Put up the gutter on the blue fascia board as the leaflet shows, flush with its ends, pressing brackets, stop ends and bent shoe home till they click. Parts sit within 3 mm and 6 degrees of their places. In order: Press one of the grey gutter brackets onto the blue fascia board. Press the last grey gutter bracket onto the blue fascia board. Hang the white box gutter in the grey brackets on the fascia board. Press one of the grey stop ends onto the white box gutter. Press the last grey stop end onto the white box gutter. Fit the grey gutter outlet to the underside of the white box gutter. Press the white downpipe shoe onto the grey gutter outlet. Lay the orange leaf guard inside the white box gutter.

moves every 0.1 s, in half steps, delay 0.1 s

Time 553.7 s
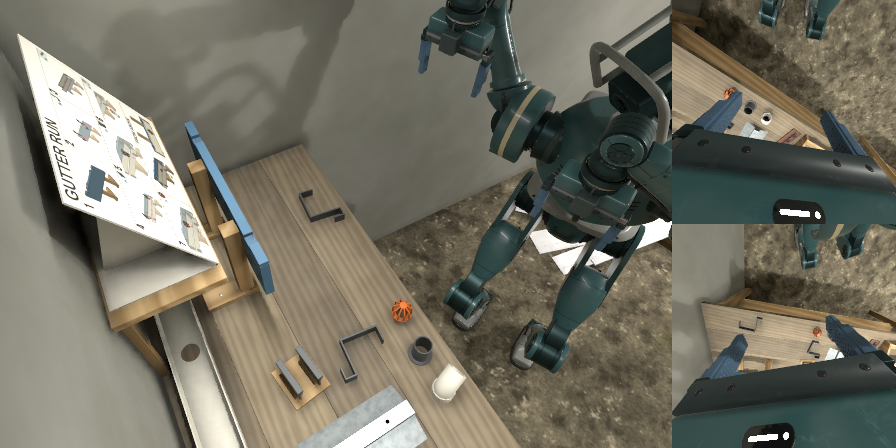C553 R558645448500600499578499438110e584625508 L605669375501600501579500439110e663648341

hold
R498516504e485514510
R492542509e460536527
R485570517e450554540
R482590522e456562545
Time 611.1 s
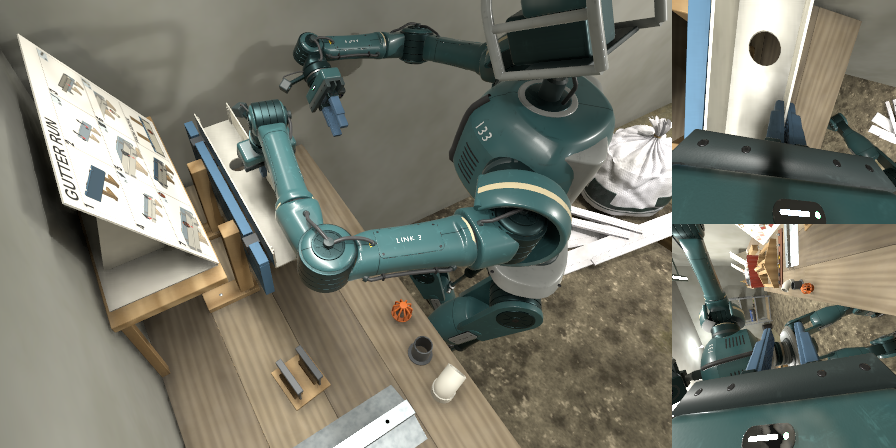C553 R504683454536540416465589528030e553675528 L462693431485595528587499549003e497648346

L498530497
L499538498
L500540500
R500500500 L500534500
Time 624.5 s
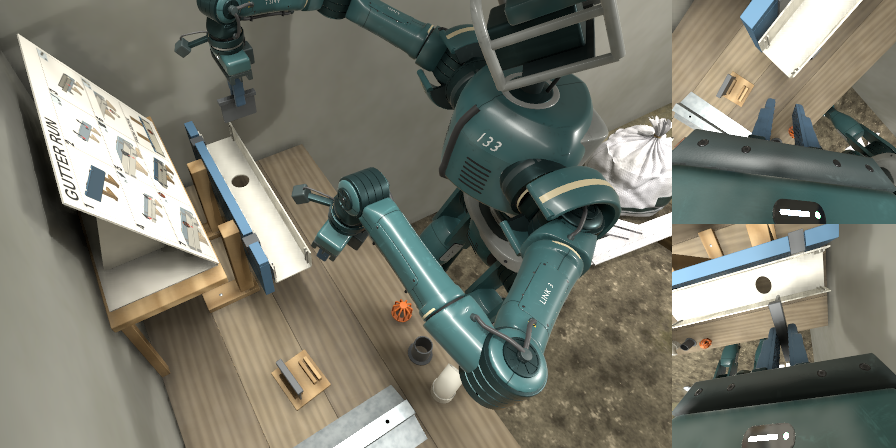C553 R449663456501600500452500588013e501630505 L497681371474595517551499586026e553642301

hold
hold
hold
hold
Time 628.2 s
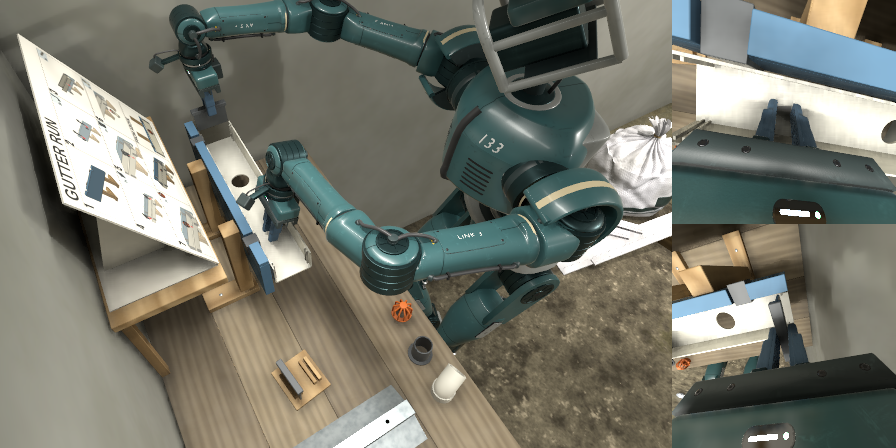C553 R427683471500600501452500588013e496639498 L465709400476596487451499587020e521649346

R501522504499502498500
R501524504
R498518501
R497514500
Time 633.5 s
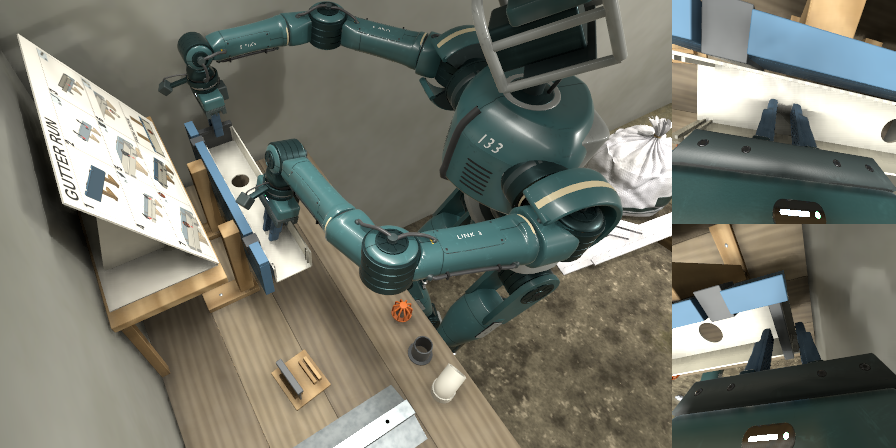C553 R427697472501600501452500588032e496646502 L465707400477596487451500587020e521649346

R502448499 L508412501500502500514
R499466498 L530422502499506498500
R499490498 L558438502498512497500e516456475
L587458500498520494500
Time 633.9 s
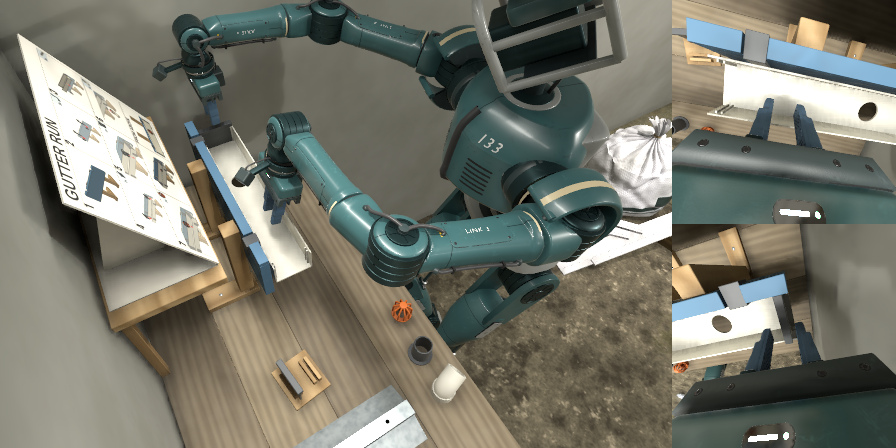C553 R427688471501600501452500588032e496642500 L469691401477596488454500589033e522640345

L606470498497526492500
L612478496495528491500
L609480493495528491500
L607486477497530490500
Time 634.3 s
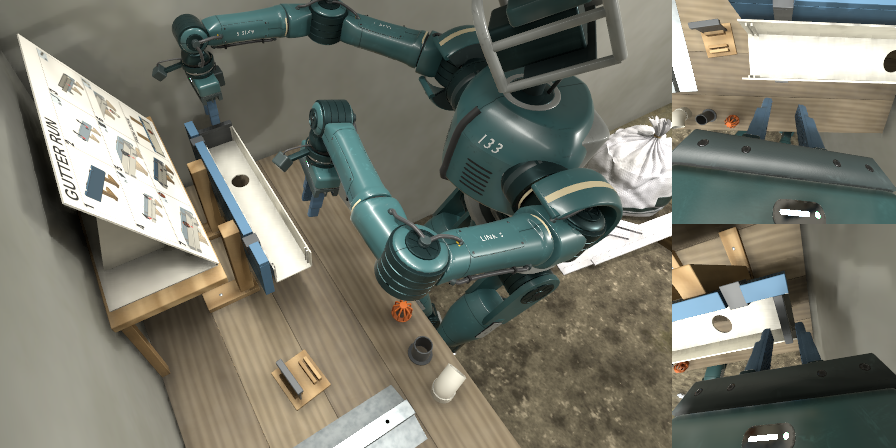C553 R427688471501600501452500588032e496642500 L491684400479597489471504596034e527634336

L597494458497534490500
L572506430497536490500
L542520408497534490500
L516530395498532488500
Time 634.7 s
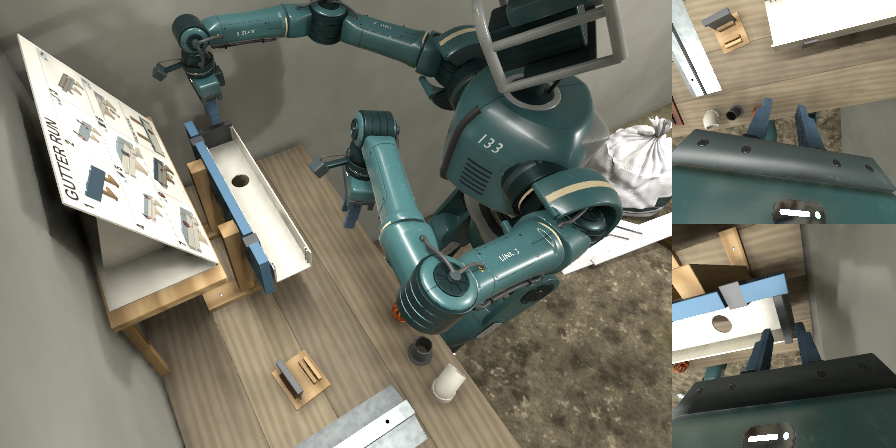C553 R427688471501600501452500588032e496642500 L508684389482598492495507600034e534634323

L501534392498530491500
L497534393498528491500
L497532393498528494500
L494532393498528494500e575524446
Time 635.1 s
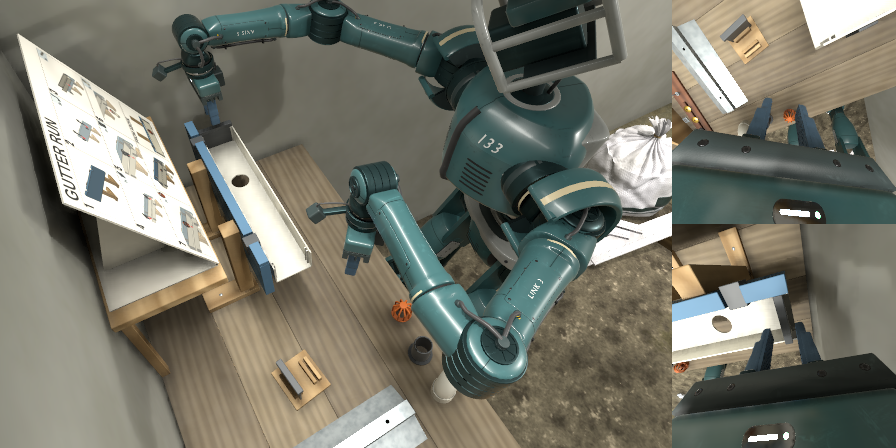C553 R427688471501600501452500588032e496642500 L509690367487599495517508598034e548642305

L494534393498528494500e574520454
L492532394499528493500
L494534393499528493500
L488538398501530494500
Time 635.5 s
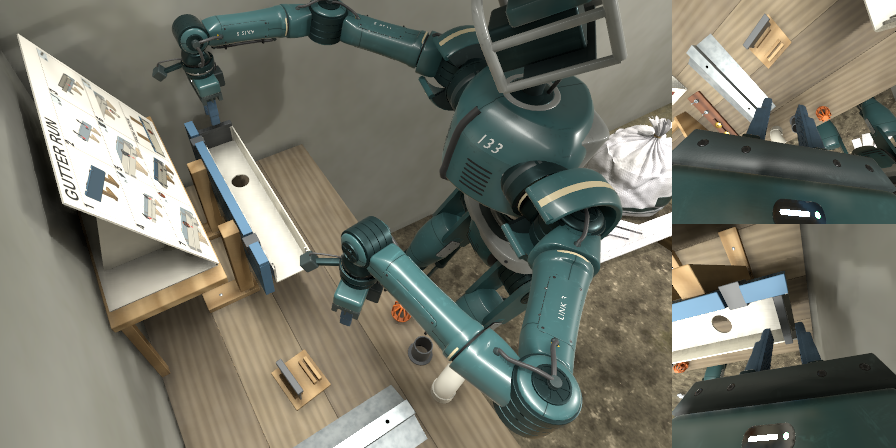C553 R427688471501600501452500588032e496642500 L507697344491600496537507593034e564647295

L476544409501532494500
L455558434501536494500
L436570464501536494500
L421572497499534496500
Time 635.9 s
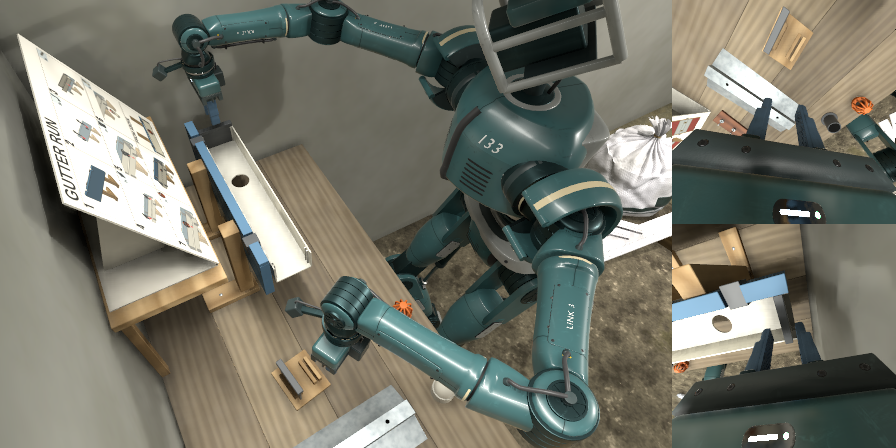C553 R427688471501600501452500588032e496642500 L501708327495600499558504581034e570652292

L416570516499530496500
L415568524500528497500
L422566524500526497500e423520551
L444562519502520499500e446520541
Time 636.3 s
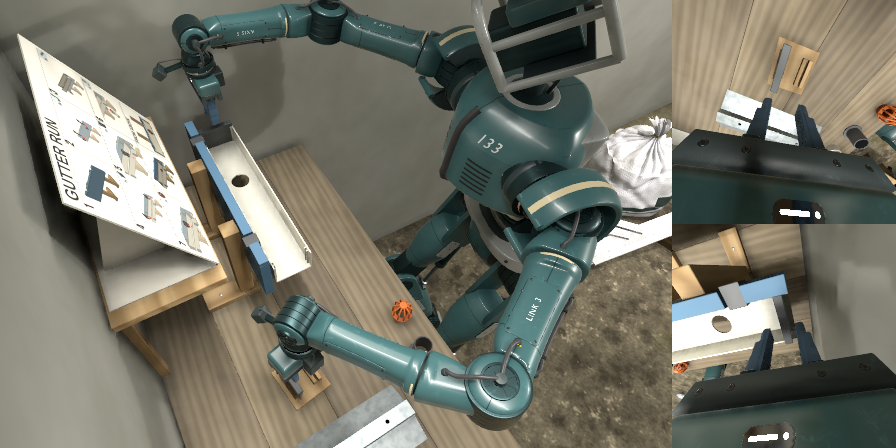C553 R427688471501600501452500588032e496642500 L484723329499600501574501567034e555658300

L467556513500512500500
L488536507
L495512504
hold
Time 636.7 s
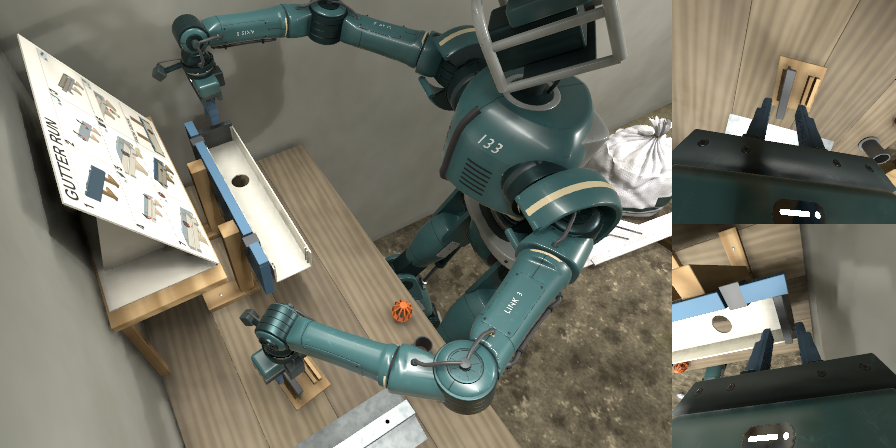C553 R427688471501600501452500588032e496642500 L478732331500600501579500561034e547662306

hold
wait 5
R501500502
hold
hold
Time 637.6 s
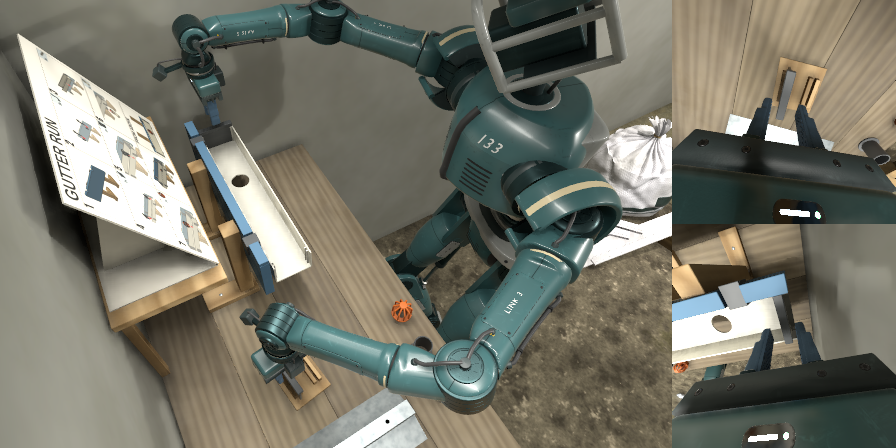C553 R427688471501600501452500588032e496642500 L477732332499600501579500562034e547662306

hold
L501524502
L502548503
L501556502
L500546500
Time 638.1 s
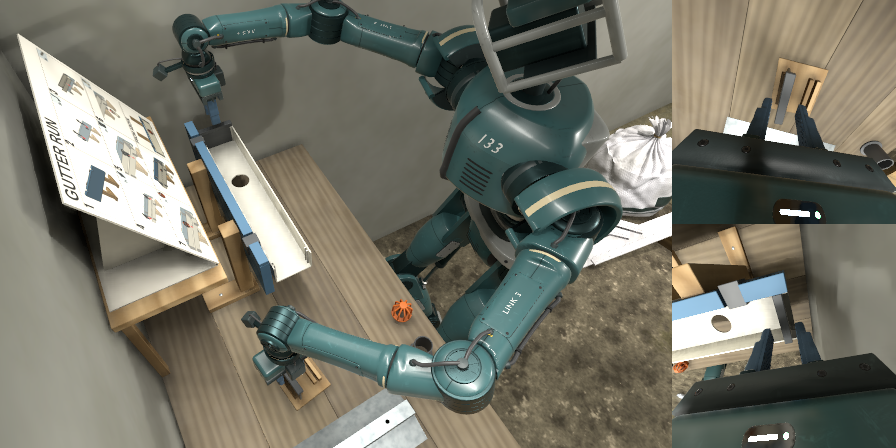C553 R427688471501600501452500588032e496642500 L478737332499600501579500562034e546664307

L500526500
hold
L500500500
L500500500502500499466
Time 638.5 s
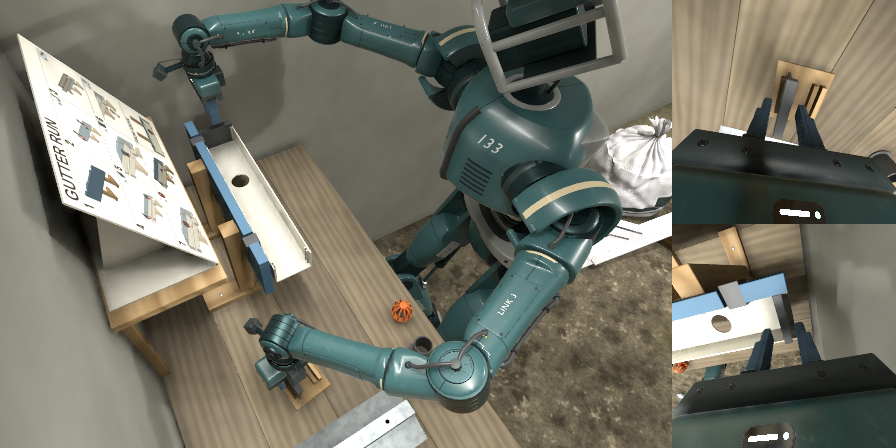C553 R427688471501600501452500588032e496642500 L478743332499600501579500562034e546667308

hold
L500500500500500500500
hold
hold
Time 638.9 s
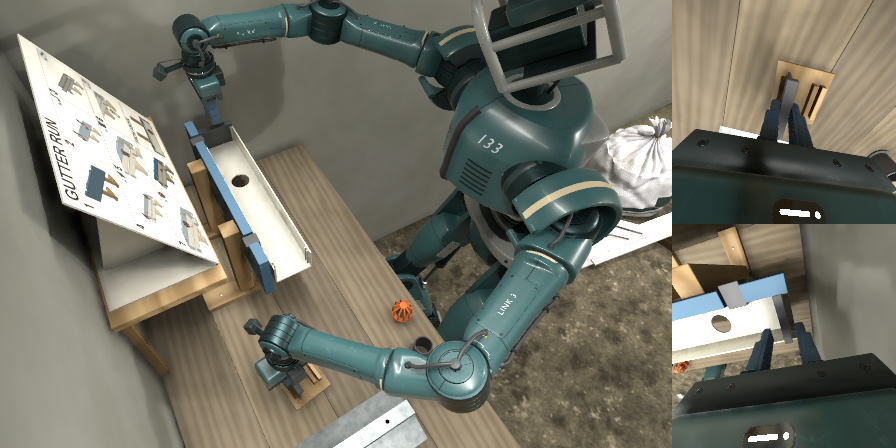C553 R427688471501600501452500588032e496642500 L478743332500600501579500561013e546667308

hold
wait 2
R516500472498500501488 L502472503
R532500441497500505500 L508442507
R542500421496500508500e509492518 L531426516500496500500
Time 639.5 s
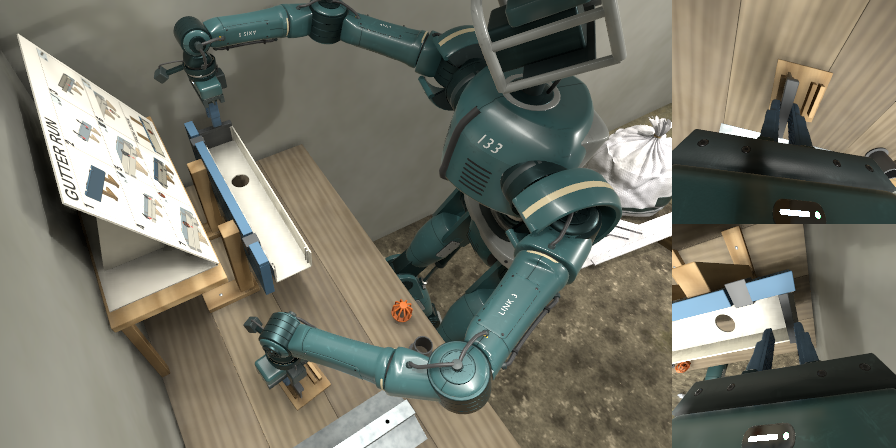C553 R429688467500600500452500588024e496642501 L478739332499600501579500562013e546666307

R542504418496500508500 L558432525500490500500
R537522425496500508500 L579438532500486500500
R527542440497500505500 L591444537500486497500
R514556469 L594448541500486497500
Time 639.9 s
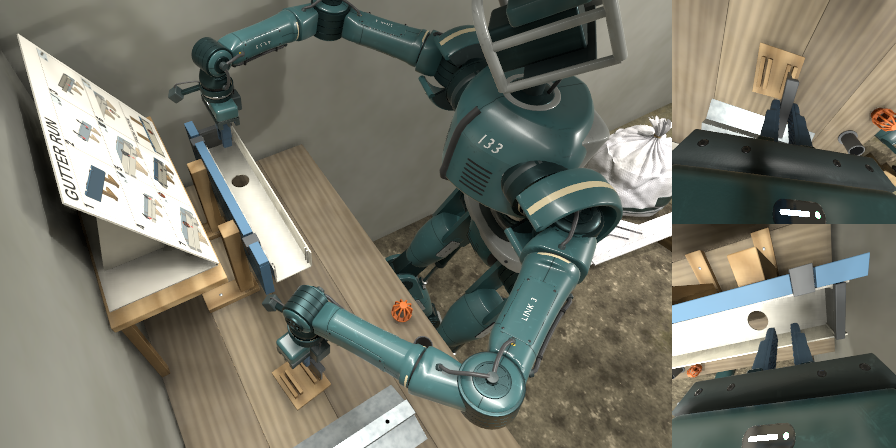C553 R438691451494600498452499588020e497641503 L491725338498600501574501567013e553660301

R503560488498500501500 L593448543502484499500
R499560498 L590446543502482499500
R498558501 L587442548500480497500e526474487
R500546500 L562434558500476497500
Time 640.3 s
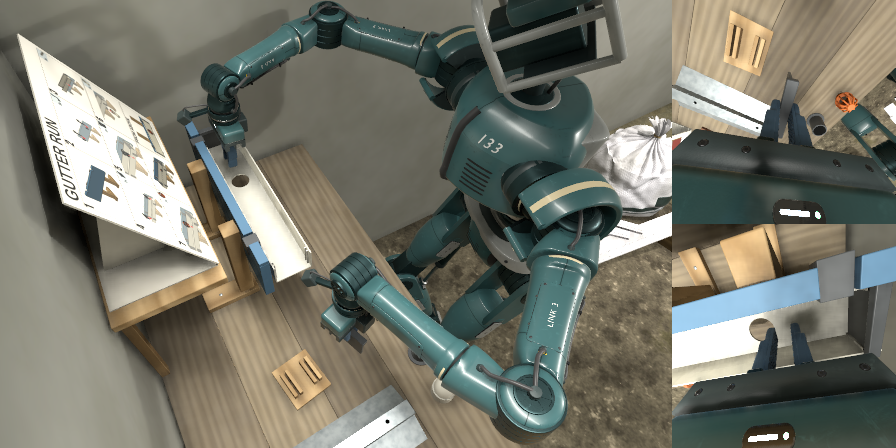C553 R438704449493600497453499588020e496647503 L510714347499600501566500575013e563656295

R500534500 L535426569500470497500
R500526500 L506422575502466499500
R500522500 L484420576500464500500
L470420575500464500500e427450556
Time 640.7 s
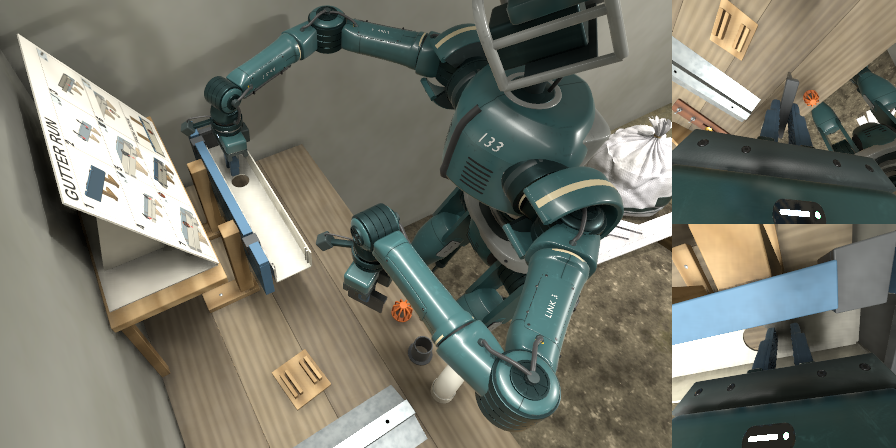C553 R438710449493600497453499588020e496650503 L516698361499600501548500588013e559649297

L464420577500464500500e430448560
L463422575502462499500e439448564
L463420575502460499500
L459420571500456500500
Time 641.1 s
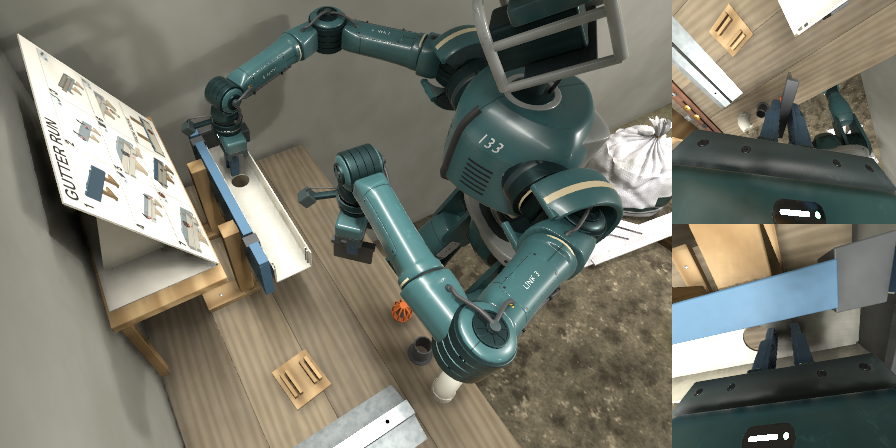C553 R438710449493600497453499588020e496650503 L509681377499600501522500598013e544639309

L451428564500450500500
L433452535500442500500
L414480504500438500500
L405510473500440500500
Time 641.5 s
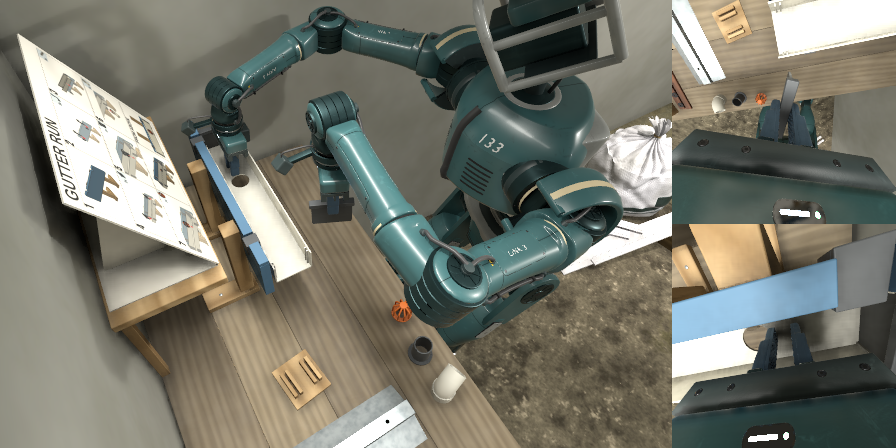C553 R438710449492600497453499588020e496650503 L497668387500600500484500599013e535629323

L405530458500446503500
L424546459500464503500
L446554471498482501500
L470554485500494500500
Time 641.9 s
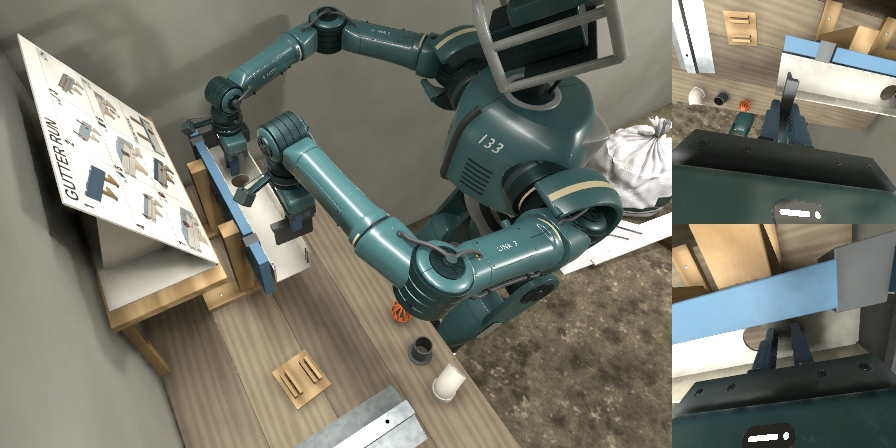C553 R438710449493600497453499588020e496650503 L480675380499600500452500588013e532631327

L488546494
L495528497
hold
hold
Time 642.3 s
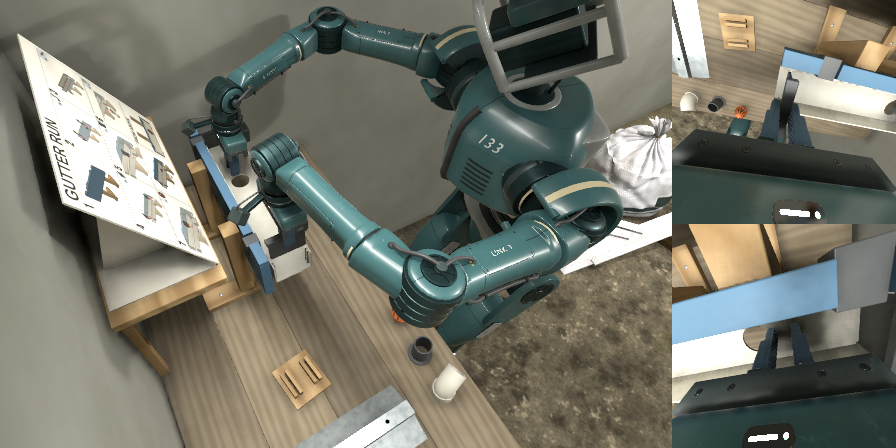C553 R438710449493600497453499588020e496650503 L478682379499600500451500587013e531636327

L500500500
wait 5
L496502501
hold
L497502500
hold
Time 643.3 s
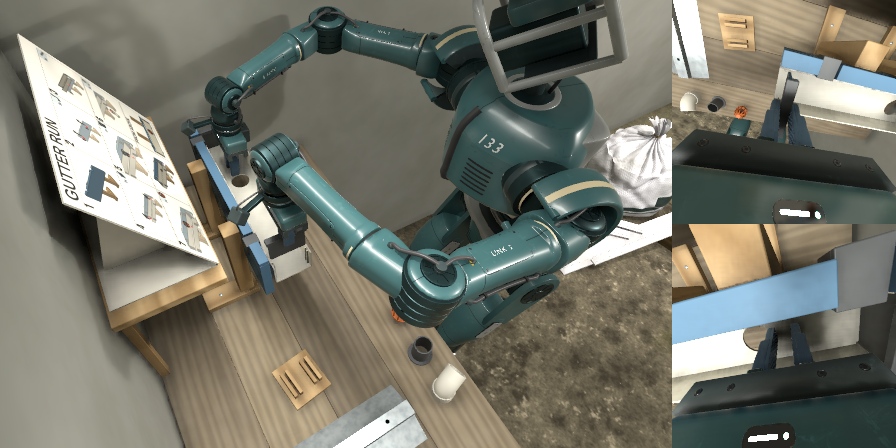C553 R438710449493600497453499588020e496650503 L478682379499600500451500587013e531636327

hold
L500514500500498500500
L504526499503498500500
L503528498
L499520498
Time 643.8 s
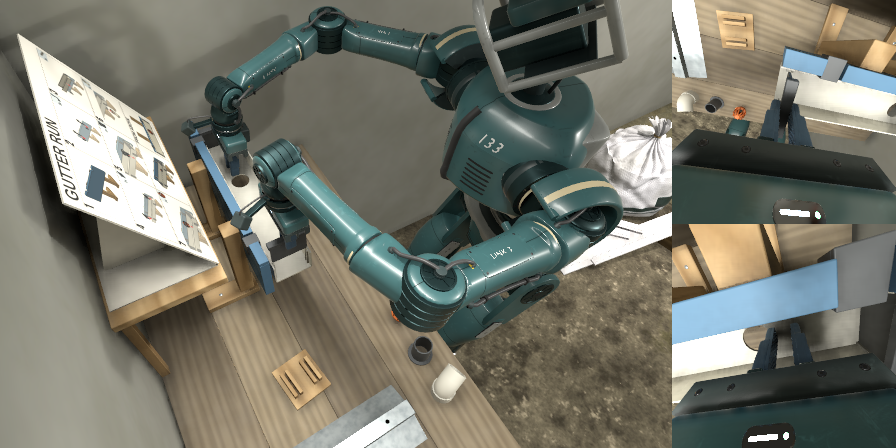C553 R438710449493600497453499588020e496650503 L478686379499600501451499587013e531637326

L498514501
L498510501
L497510502
L497512505
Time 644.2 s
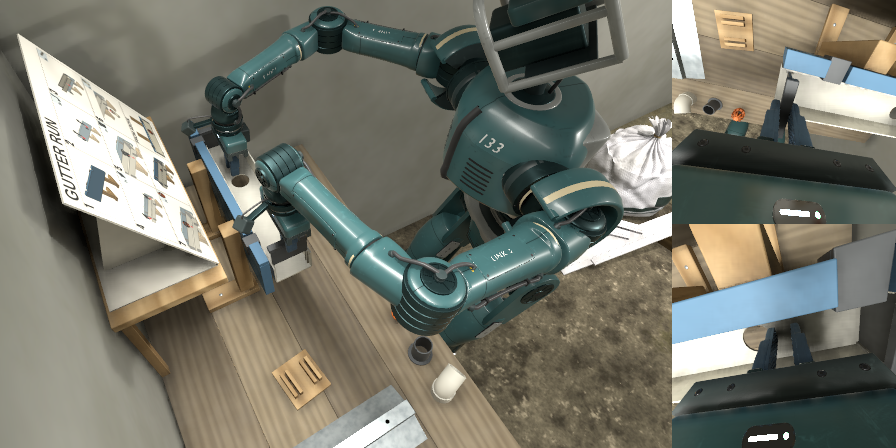C553 R438710449492600497453499588020e496650503 L478687379498600501450498587013e531638325

L495512507
L493512508
L497508502
L500502500
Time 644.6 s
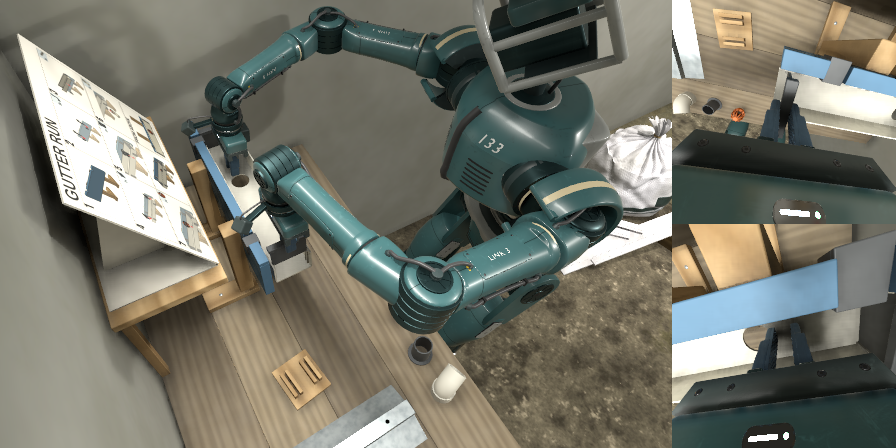C553 R438710449493600497453499588020e496650503 L478689379500600500451499587013e531639326

L500502497
L502502496
L499504498
L497506502
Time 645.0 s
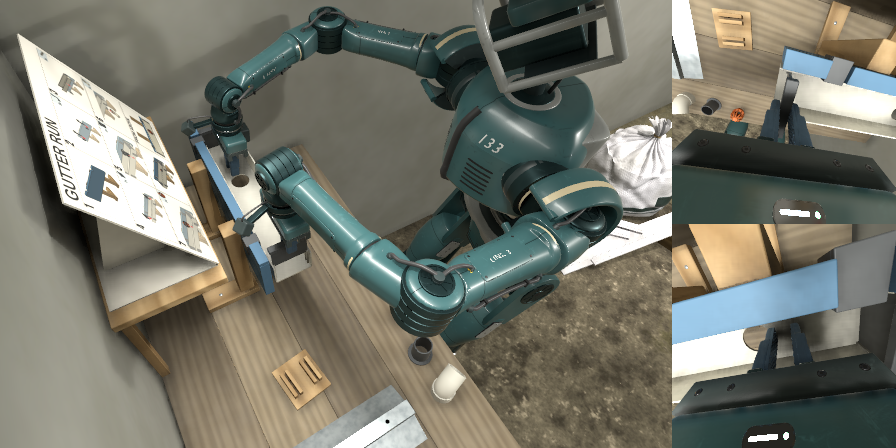C553 R438710449493600497453499588020e496650503 L478689379498600502451498587013e531639325

L497506502
L498504501
L498504501
hold
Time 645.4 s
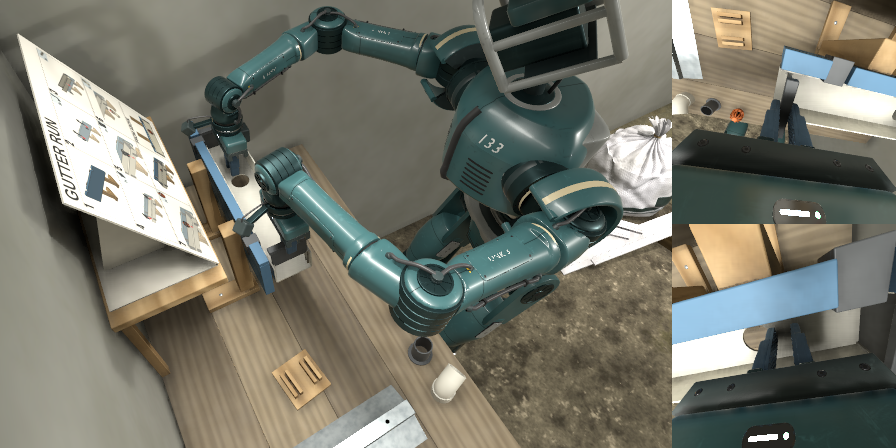C553 R438710449493600497453499588020e496650503 L478690379499600501451498587013e531639325

hold
hold
L500514500
L500528500
L499538498
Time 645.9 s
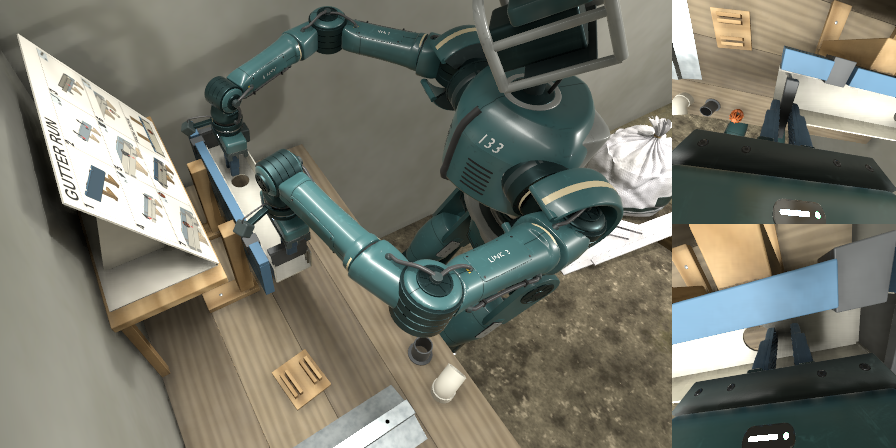C553 R438710449493600497453499588020e496650503 L478692379499600501451498587013e531640325

L497538500
L497540500
L498542501
L498536501
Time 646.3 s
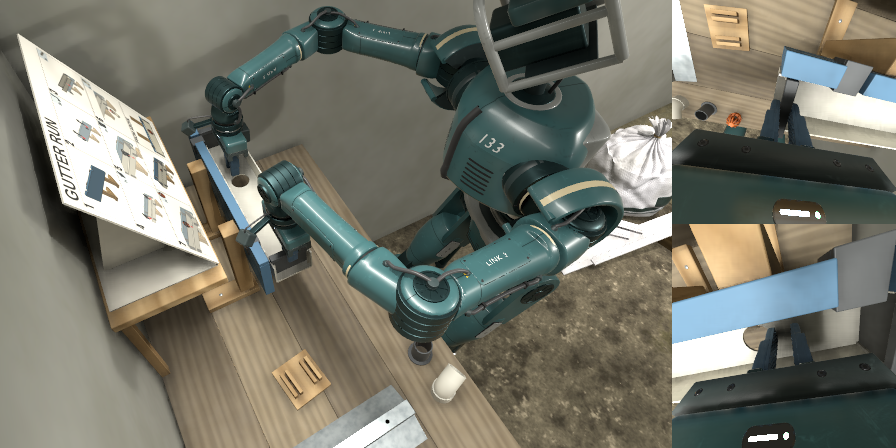C553 R438710449492600497453499588020e496650503 L478698379499600501450498587013e531643325

L497528500
hold
hold
L499518498
L499512498
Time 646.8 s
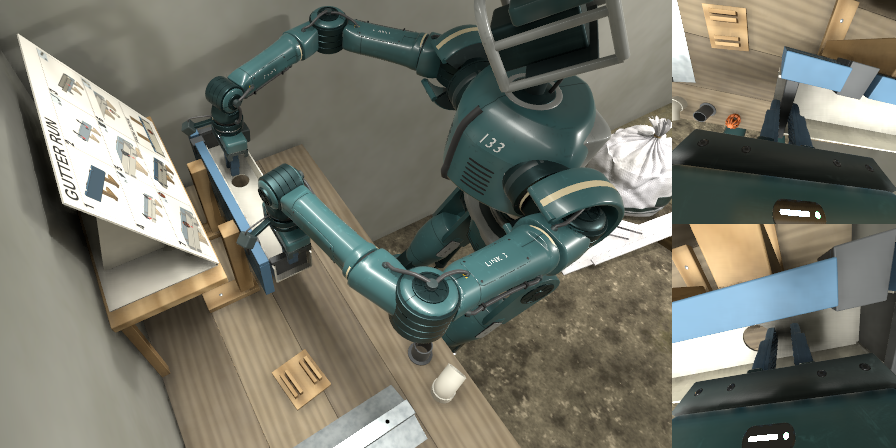C553 R438710449492600497453499588020e496650503 L478699379499600501450498587013e530644325

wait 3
L499504498
L499498498
hold
hold
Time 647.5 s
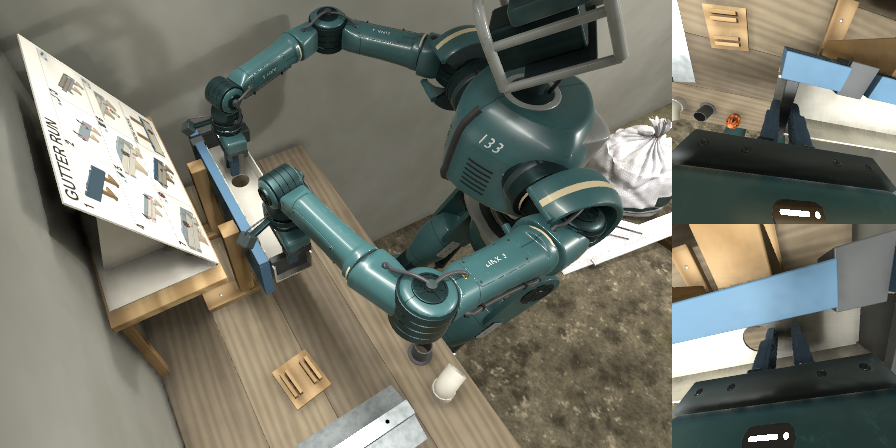C553 R438710449493600497453499588020e496650503 L478699379499600501451498587013e531644325

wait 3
L499500498499500498519
L500502500
L498502501
hold
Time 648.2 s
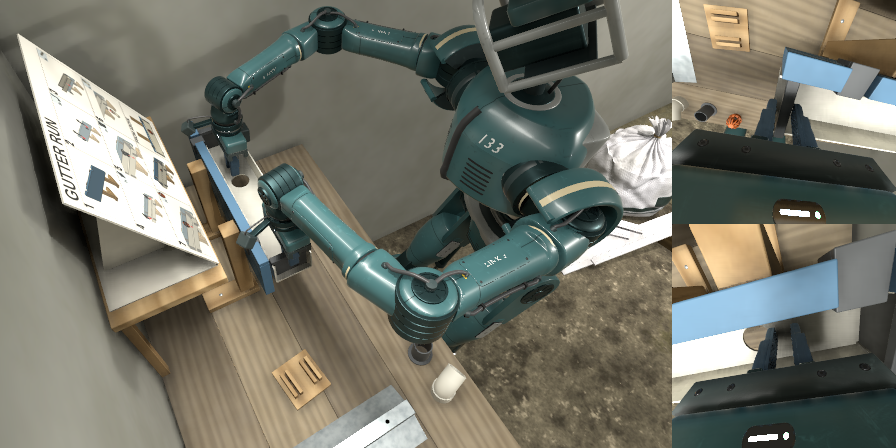C553 R438710449493600497453499588020e496650503 L478699379499600501450499587026e531644325

hold
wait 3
R500512500 L497498500e503490498
R500500500e499488498 L497486500e502478499
R500482500e499470498 L498468501e502464499
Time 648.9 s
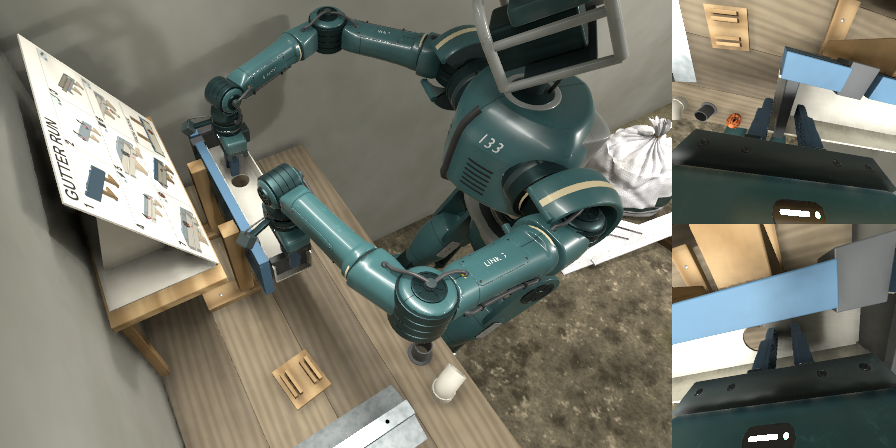C553 R438710449493600497453499588020e496650503 L478699379499600501451499587032e530643325

R500458500e500456500 L500454500e502454499
R500442500e500450500 L502444499e502448499
R500440500e500448500 L500442500e502448499
R498446501e500450500 L500448500e500450500
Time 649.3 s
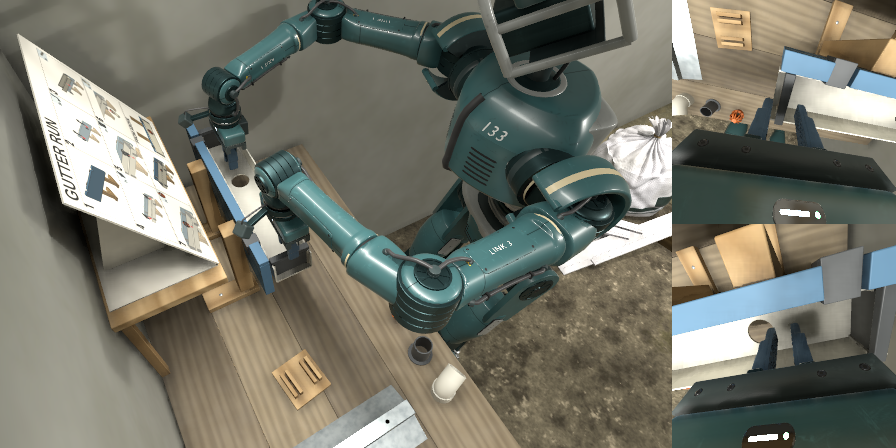C553 R439702449493600497452500588020e496642503 L478690379499600501451499587032e531634325

R500456500e500454500 L500456500e500454500
R500458500e499454498 L500458500e502456499
R500466500e499460498 L500466500e500462500
R500478500e499472498 L500478500e500472497
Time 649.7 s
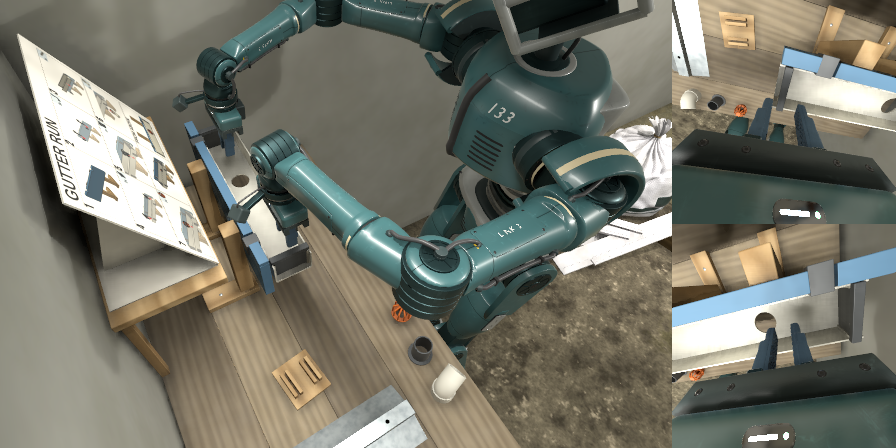C553 R438692449493600497453500588020e496632503 L478679379499600501451499587032e531624325

hold
hold
hold
hold
